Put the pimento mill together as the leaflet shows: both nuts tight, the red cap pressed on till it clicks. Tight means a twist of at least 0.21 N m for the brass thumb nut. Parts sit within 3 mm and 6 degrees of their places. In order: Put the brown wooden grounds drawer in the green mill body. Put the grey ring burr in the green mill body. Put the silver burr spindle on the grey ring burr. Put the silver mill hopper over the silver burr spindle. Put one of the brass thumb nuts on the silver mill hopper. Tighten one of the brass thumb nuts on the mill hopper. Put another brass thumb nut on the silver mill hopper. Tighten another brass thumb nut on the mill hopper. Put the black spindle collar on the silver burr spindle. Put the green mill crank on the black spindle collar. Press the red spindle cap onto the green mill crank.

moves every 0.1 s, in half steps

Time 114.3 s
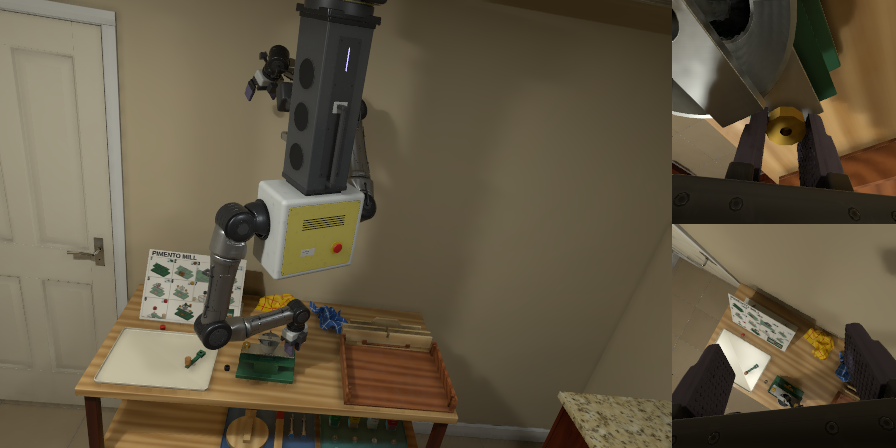C524 R440579688464582546575496566094e526579687 L503797599500600500562500579029e436745553

L500508500
hold
hold
L498502500500530500500
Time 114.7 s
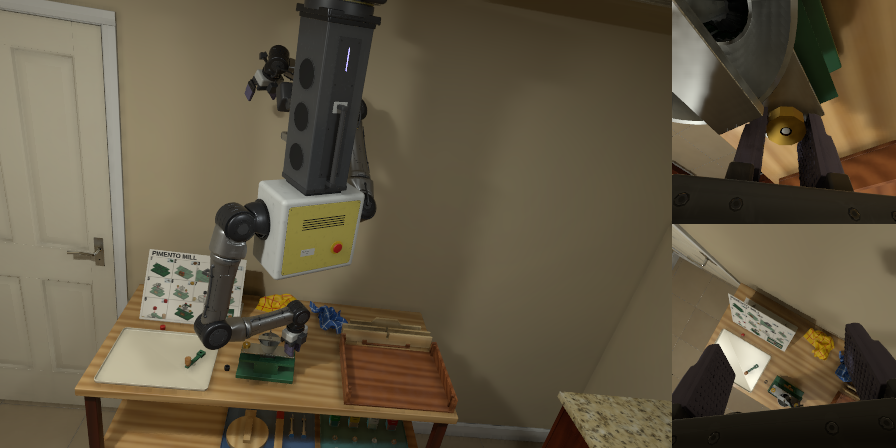C524 R440579688464582546575496566094e526579687 L503798599500600500563500578029e436745553

L496502497500564500500
L494502497500596500500
L493502497500616500500
L492502499500626500500
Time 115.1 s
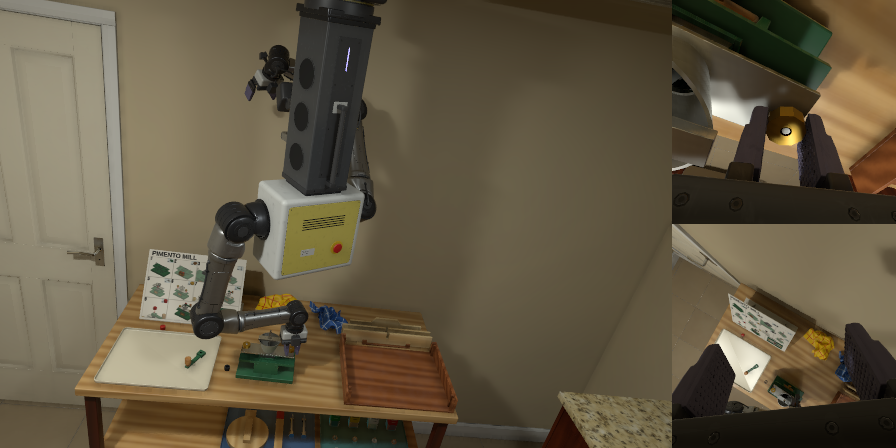C524 R440579688464582546575496566094e526579687 L502798598500600500598500519029e428744565

L492502500500626500500
L491502502502626500500
L491502504502628500500
L493502505500628500500e482472605
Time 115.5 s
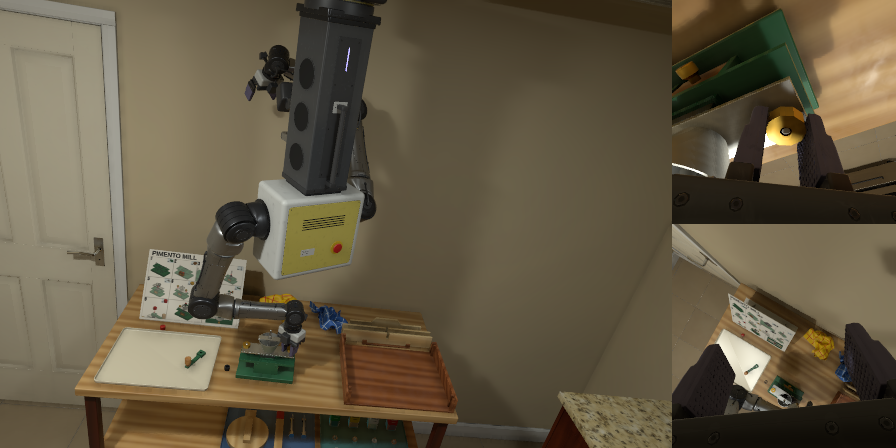C524 R440579688464582546575496566094e526579687 L500798599501600500576500435029e420741585

L493502505500622502500
L495502505500600502500
L495502503500570502514
L498502502500536500508
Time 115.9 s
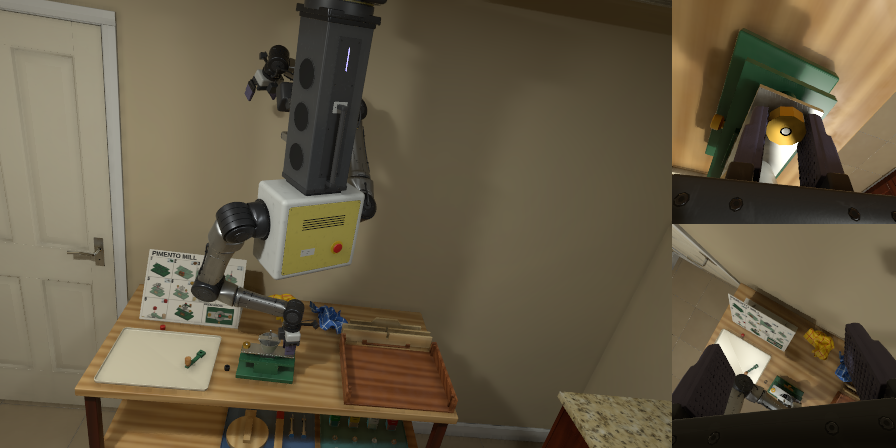C524 R440579688465582546575496566094e526579687 L500798600500600500523500403029e420735603

hold
hold
L498502500
hold
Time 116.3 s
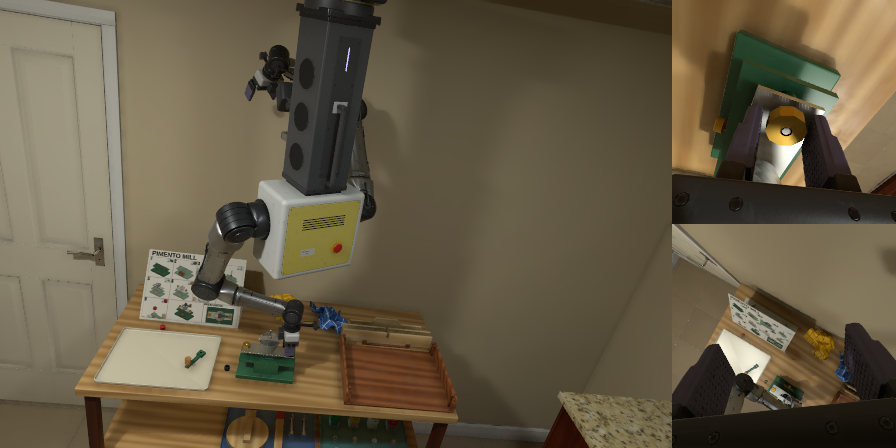C524 R440579688464582546575496566094e526579687 L499798600500600500521500402037e419735604

L500500500500496500500
L502498498500470500500
L505498497500438500500e501522441
L507500495500406500500
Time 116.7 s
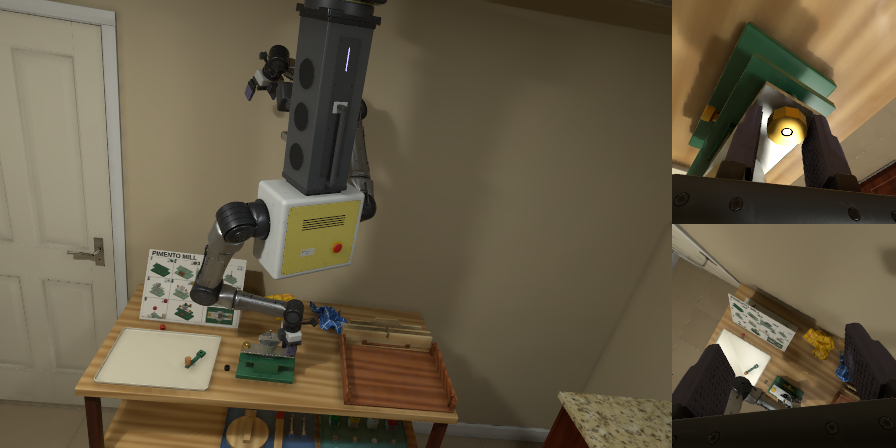C524 R440578688464582546575496566094e526579687 L500798599500600500549500413037e419737599

L507500497500386500500
L506500499500376500500
L506500499502374500500
L506500501502374500500e532520396
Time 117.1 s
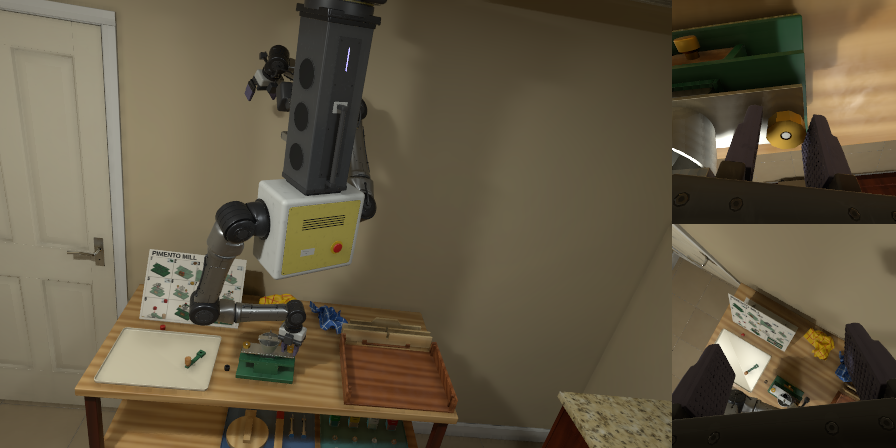C524 R440579688464582546575496566094e526579687 L501798599500600500598500482037e422742579

L504500503500376500500
L501500504500376500500
L501500506500380500500
L500500502500402500500
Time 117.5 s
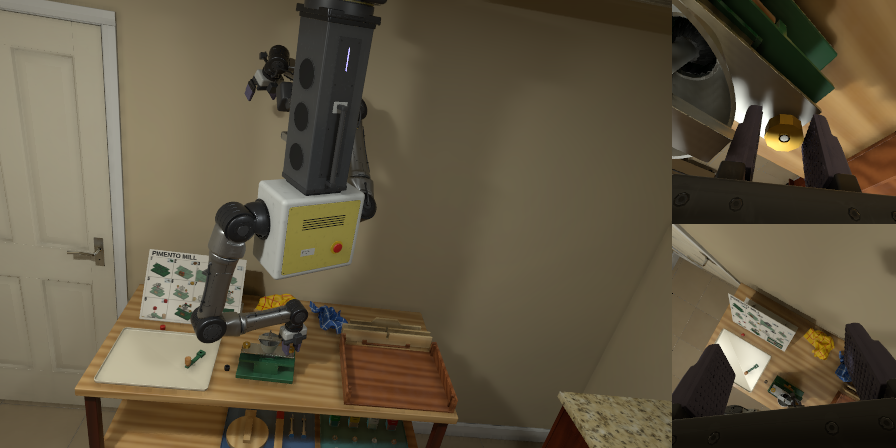C524 R440579688464582546575496566094e526579687 L501798600501600500578500563037e431744560

L498500502502432502463
L500498502502464502500
hold
hold
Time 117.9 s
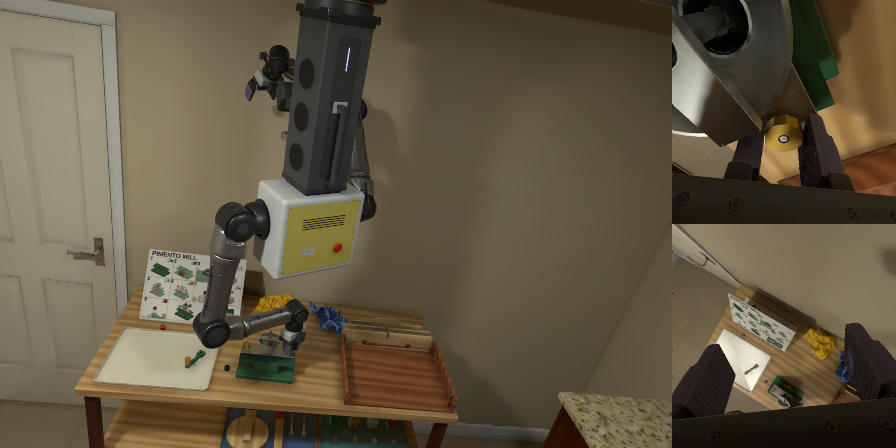C524 R440579688464582546575496566094e526579687 L501798600499600500561500579030e435744554

hold
hold
L500500500500506500500
L500500500500532500500
L500500500500562500500
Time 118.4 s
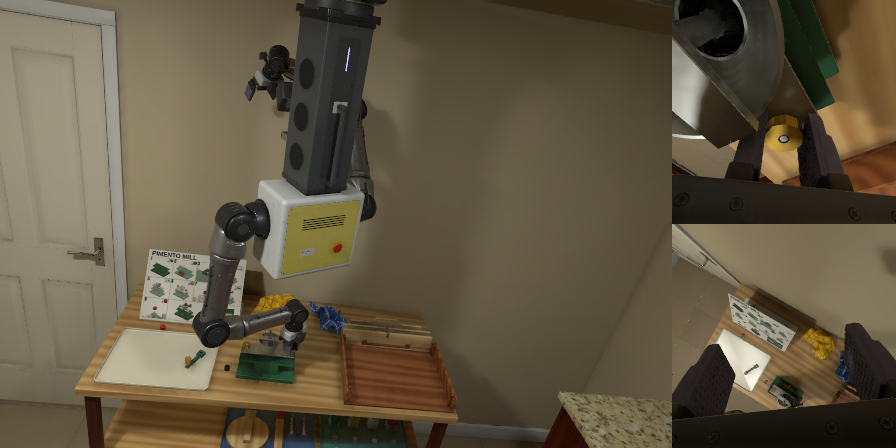C524 R440579688464582546575496566094e526579687 L501798600500600500568500574029e434744556

L500500500500594500500
L500500500500614500500
L500500498500624500500
L500500498500626500500e469488590
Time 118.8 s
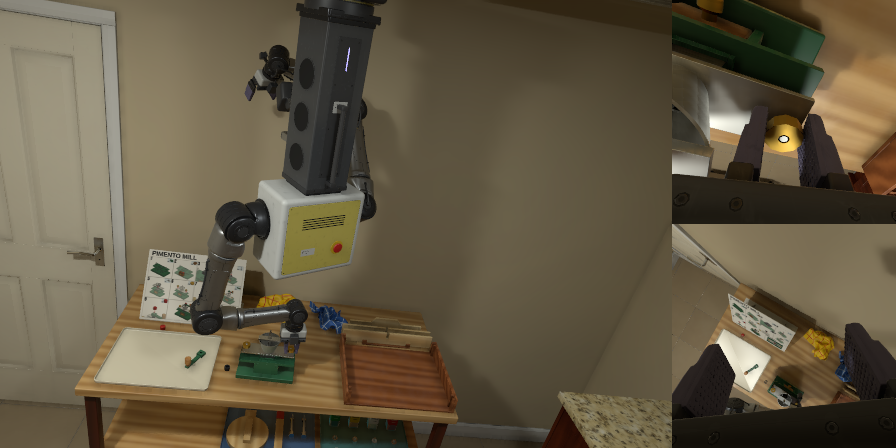C524 R440579688464582546575496566094e526579687 L501798600500600500600500507029e425744572

L498500498500626500500
L498502498500624500500
L498502498500624500500
L498502498500622502500
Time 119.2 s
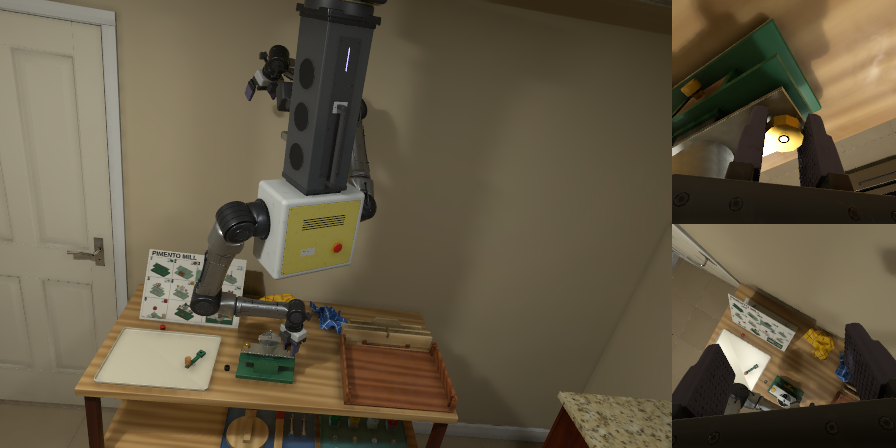C524 R440579688464582546575496566094e526578687 L502798600500600500568500427029e421739592

L496502499500598502500e502474578
L496502499500568502515
L496502499500536500507
hold
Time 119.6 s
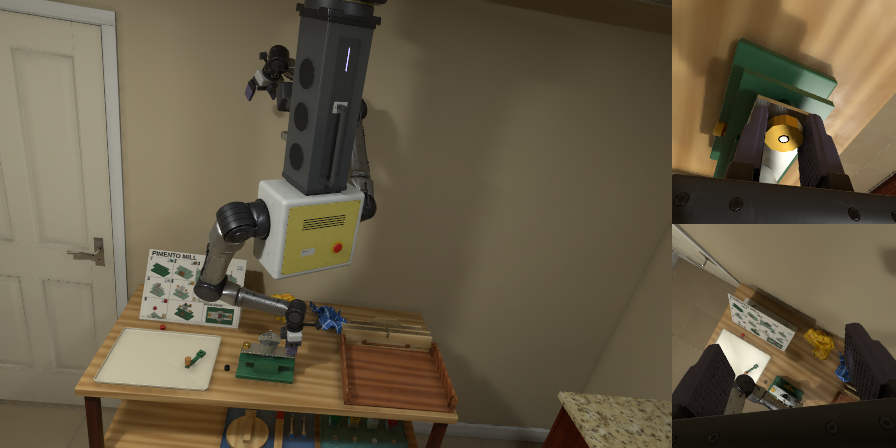C524 R440579688465582546575496566094e526579687 L502798600500600500521500402029e421735604

hold
hold
hold
L502498500500494500500
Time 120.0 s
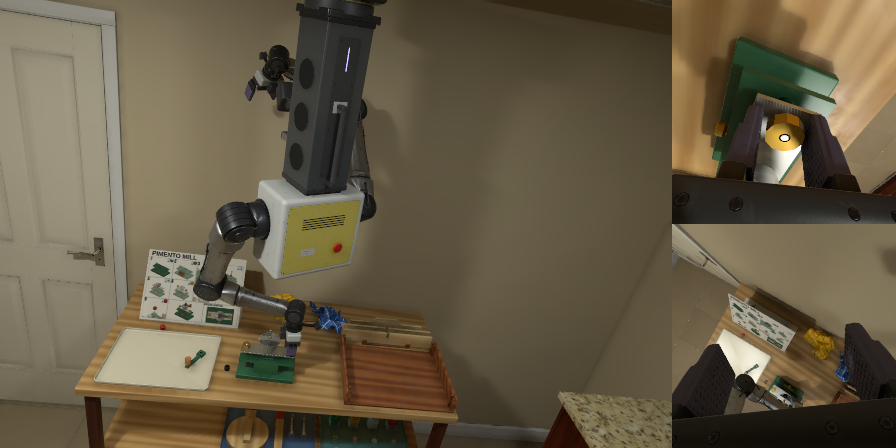C524 R440579688464582546575496566094e526579687 L501798600500600500521500402036e421735604

L502498500500468500500
L502500500500436500500
L500500498500406500500
L500500500500386500500e502530403
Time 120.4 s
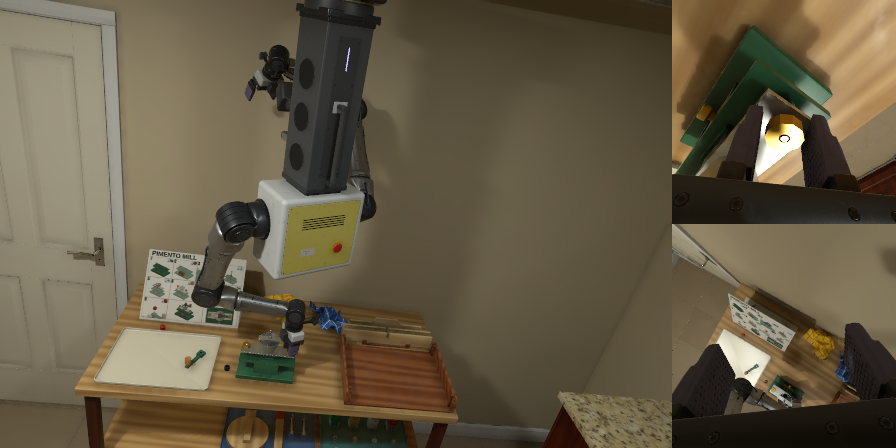C524 R440579688464582546575496566094e526579687 L501798600500600500557500418036e421738595

L500500500500376500500
L500500500500374500500
L502500500502374500500
L500500500502376500500
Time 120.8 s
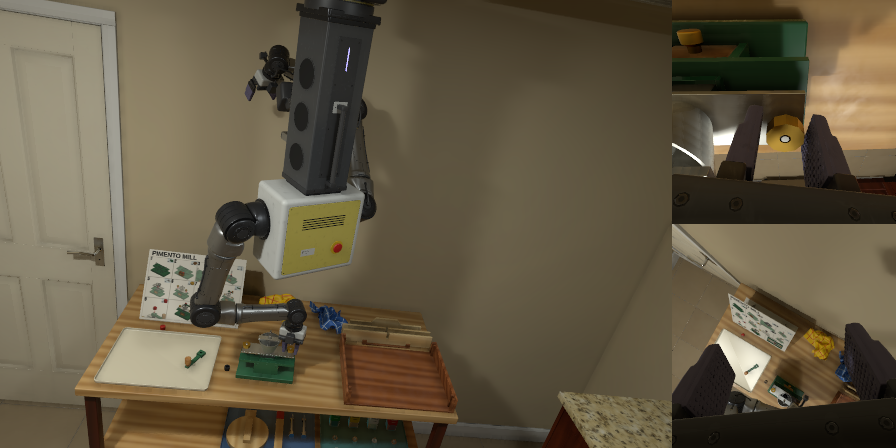C524 R440579688464582546575496566094e526579687 L501798600500600500600500493036e424743574

L500500500500376500500
L500500502500380500500e546506407
L502500500502402500500
L500500498502432500500
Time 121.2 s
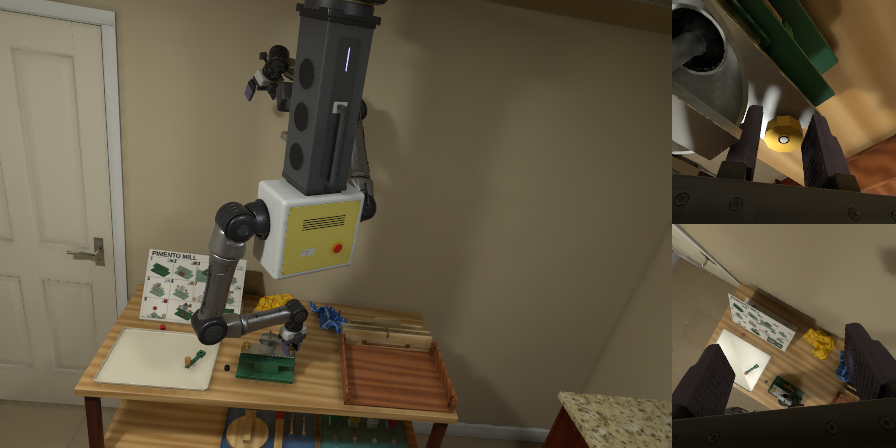C524 R440579688464582546575496566094e526579687 L501798600500600500573500568036e433745556

L500500502502464500500
hold
hold
hold
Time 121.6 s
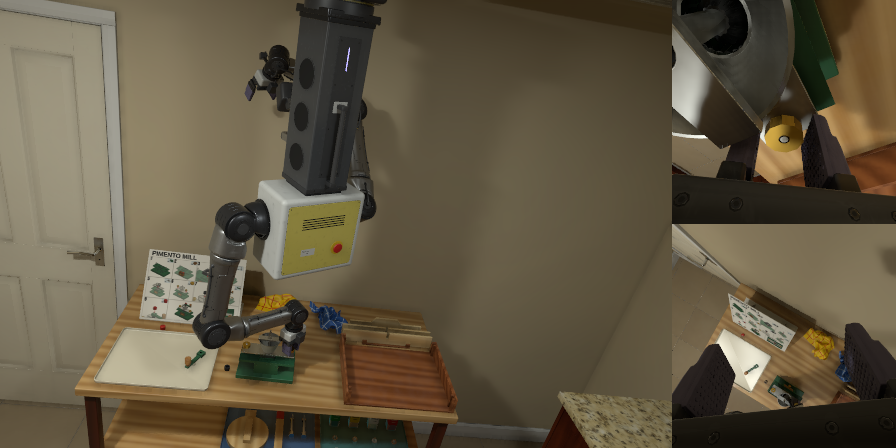C524 R440579688464582546575496566094e526579687 L501798600500600501561500579036e435744553

L500500500500500500464
hold
hold
hold
hold
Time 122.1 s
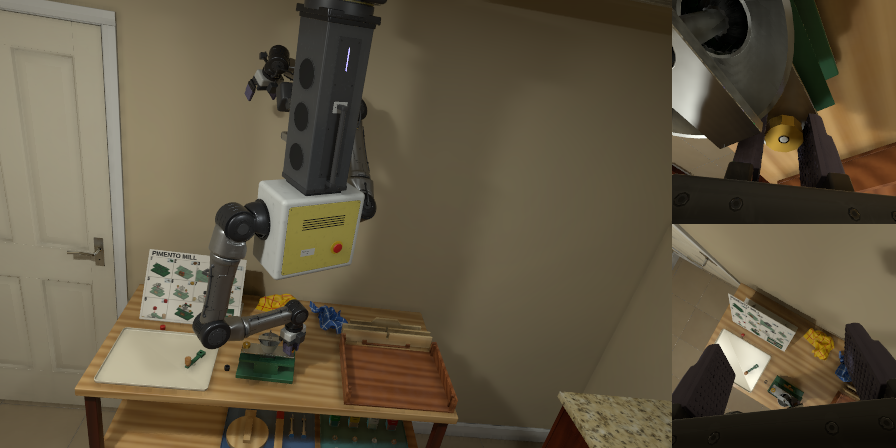C524 R440579688464582546575496566094e526579687 L501798600500600500561500579029e435744553

hold
L500500500500506500500
L500500500500532500500
L500500500500564500500
L500500500500594500500
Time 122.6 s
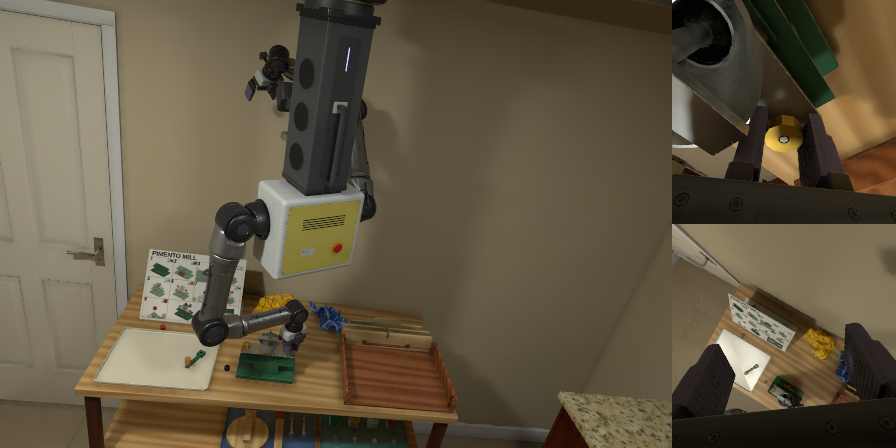C524 R440579688464582546575496566094e526579687 L501798600500600500577500564029e432745558

L500500500500614502500
L500500500500624502500
L500500500500626500500
L498500500500624500500
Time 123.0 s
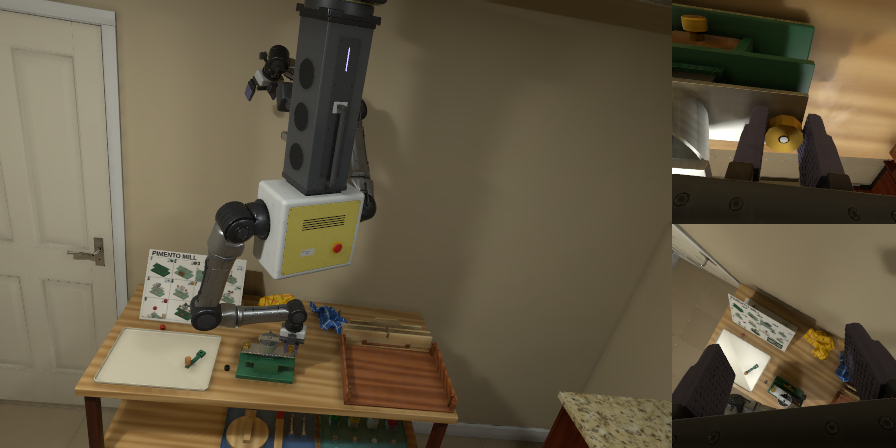C524 R440579688464582546575496566094e526579687 L501798600500600500599500485029e424743576

L498500500500624500500
L498500500500626500500e490474598
L498500500502622502500
L498500500502598502500
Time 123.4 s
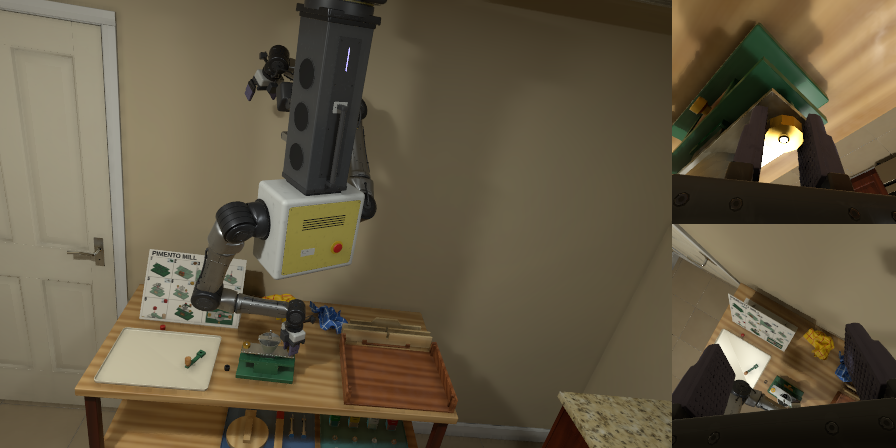C524 R440579688464582546575496566094e526579687 L502798600500600500550500414029e421738597

L496500499500568500515
L496500499500536500507
hold
hold
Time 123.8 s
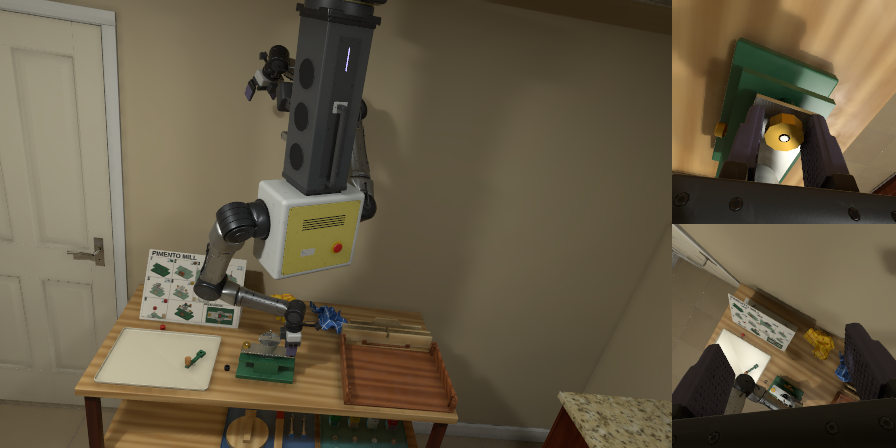C524 R440579688464582546575496566094e526579687 L501798600500600500520500402039e421735605

L502500500500494500500
L504500501500468500500
L502500500500436500500
L500500498500406500500e497530416
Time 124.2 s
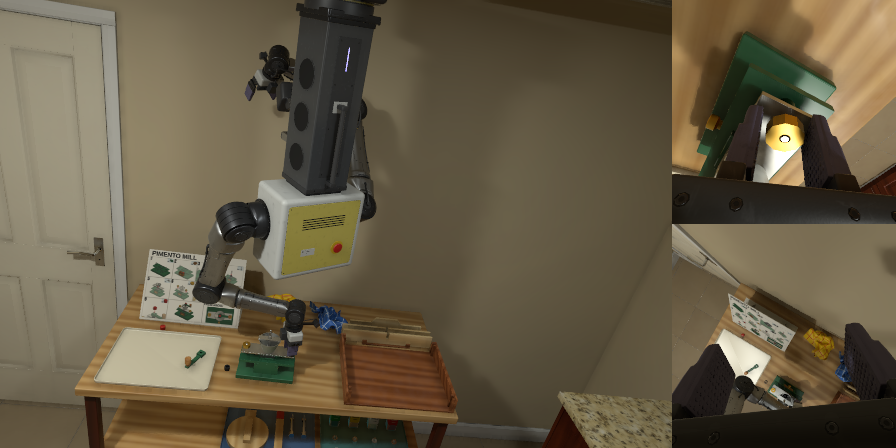C524 R440579688464582546575496566094e526579687 L501798600500600500541500409036e421737600

L500500500500386500500
L500500498500376500500
L502500502502374500500
L502500500502374500500
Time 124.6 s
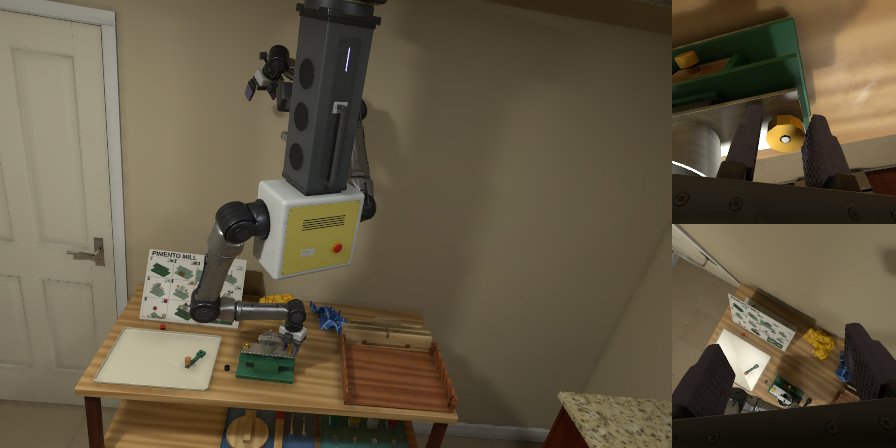C524 R440579688464582546575496566094e526579687 L501798600500600500596500471036e423743580

L500500500500374500500e534514396
L500500500500374500500
L500500498502380500500
L502500500502404500500
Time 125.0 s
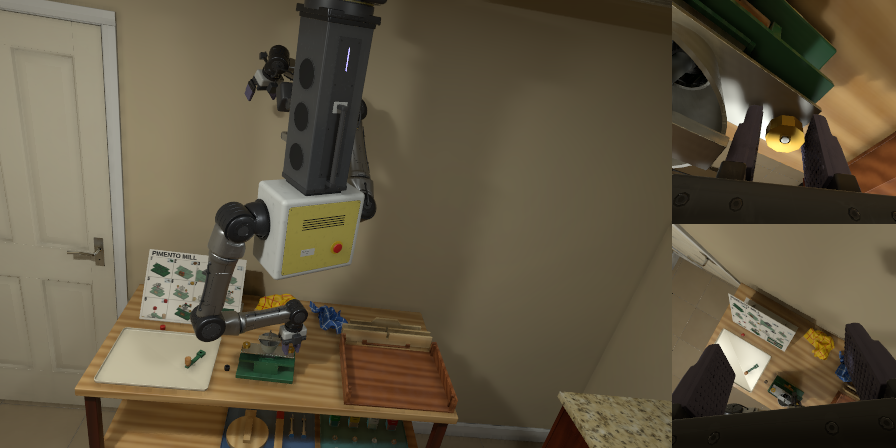C524 R440579688464582546575496566094e526579687 L501798600500600500583500556036e431745560

L500500500502432500464
L500500502500464500500
hold
hold
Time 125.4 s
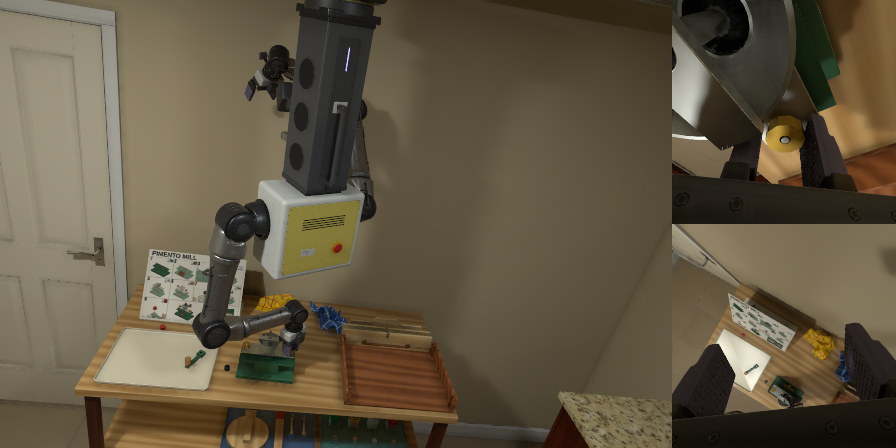C524 R440579688464582546575496566094e526579687 L501798600500600500561500579030e435744554

hold
hold
L500500500500506500500
L500500500500530500500
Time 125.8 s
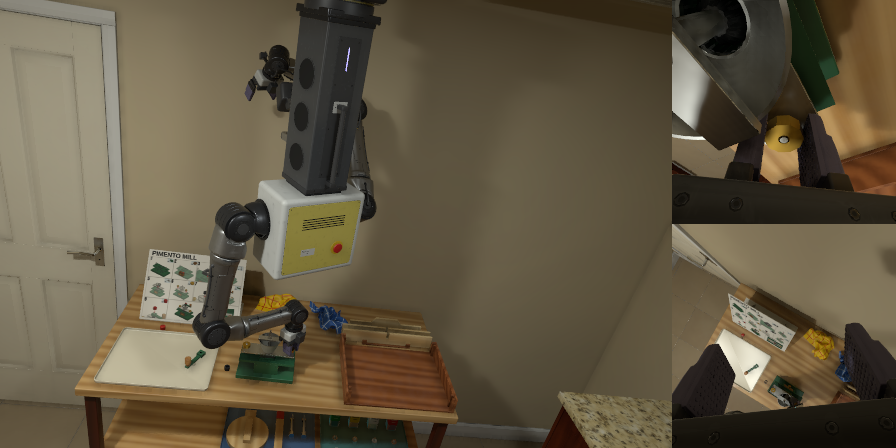C524 R440579688464582546575496566094e526579687 L501798600500600500562500578029e434744554

L500500500500562500500
L500500500502594500500
L500500500502614500500
L500500500500624500500
